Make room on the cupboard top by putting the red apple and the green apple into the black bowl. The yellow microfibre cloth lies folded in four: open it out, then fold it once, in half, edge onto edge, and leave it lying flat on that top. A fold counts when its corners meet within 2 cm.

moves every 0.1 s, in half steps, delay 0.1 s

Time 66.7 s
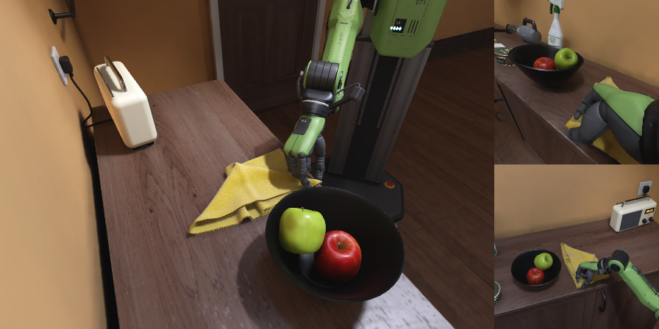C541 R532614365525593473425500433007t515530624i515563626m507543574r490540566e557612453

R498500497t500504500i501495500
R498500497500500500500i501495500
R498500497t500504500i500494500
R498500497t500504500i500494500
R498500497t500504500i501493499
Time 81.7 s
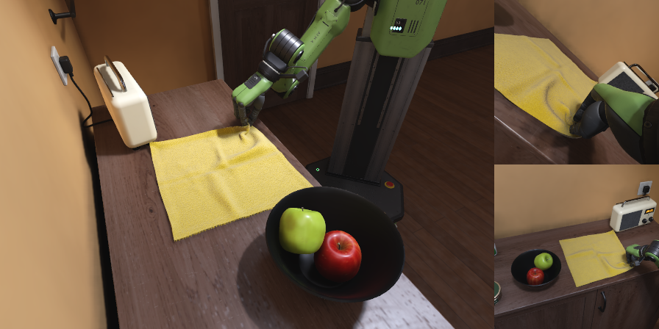C541 R495614422489599505413493451000t514537625i516552626m506545563r490543556e527615487

hold
R500498500t502514495i502488495m500499502r500499502
Rt502501498i500503499m500500506r500499505
R500498500t502492499i499512499m500497509r500498509
R500498500t502490500i499513500m500499505r500498508
R500494500498500501500i499512500m500500502r500499505
R502484499497498505500t500496500i499505500m500500502
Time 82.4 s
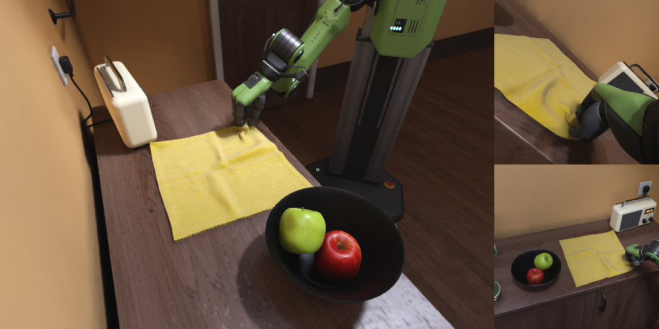C541 R495613422489599505413492451009t515529624i516564625m506543571r490540565e527615487

R503468500495496507500m500500502r500500501
R501450502491494512500i500499500m500500502
R498438501490494516500m500501502
R493444501491494515500t500504500i500498500
R492458499493496511500t500510498i501493498m500500499r500500498
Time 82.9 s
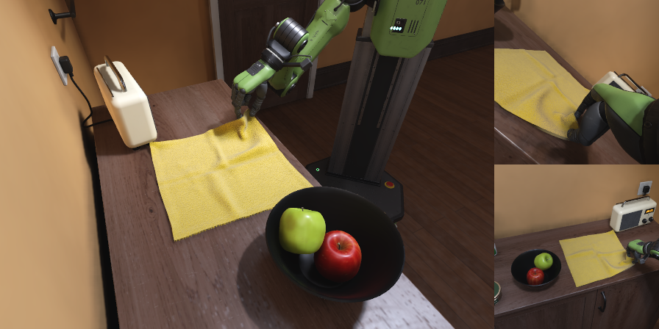C541 R495602421479598497416481449012t516527624i515566625m506543573r490540566e524612486

R493478498497498505500t501515496i502487496m500500497r500500497
Rt499497501i499502501m500500501r500500501
Rr500500502
R500502500500500500500
R500500500
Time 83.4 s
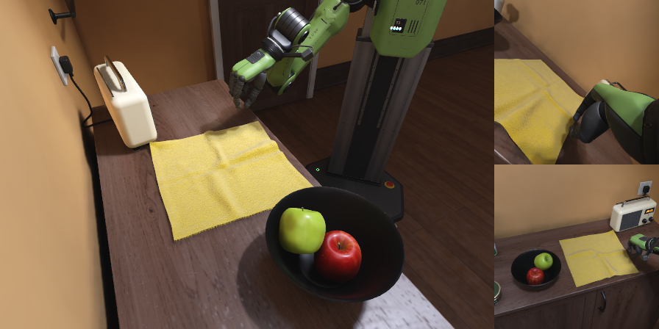C541 R493598421476597495418477448008t515530624i515565625m506543574r490540566e523611486

R500492500e500492500
R500480500e500480500
R500476500e501476502
R501484502e501484502
hold
